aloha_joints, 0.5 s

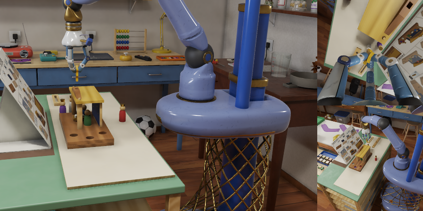R joints -17 31 -45 91 22 68 -33, 517 -127 198, -3 -1 -100, 100 0 -3, 3, tips 0 -14 146, 5 5 145, -6 4 146. Torso joints 507. Base. Camera 696 1396 521, -31 -90 -29, -95 31 4
[-0.292, 0.539, -0.779, 1.595, 0.379, 1.192, -0.568, 0.02, 0.000, -0.014, 0.146, 0.005, 0.005, 0.145, -0.006, 0.004, 0.146, 0.507, 0.000, 0.000, 0.000]

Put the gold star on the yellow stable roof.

[-0.522, 0.512, -0.777, 1.514, 0.357, 1.315, -0.302, 0.00, 0.000, -0.001, 0.139, -0.007, -0.004, 0.137, 0.005, -0.006, 0.138, 0.507, 0.000, 0.000, 0.000]
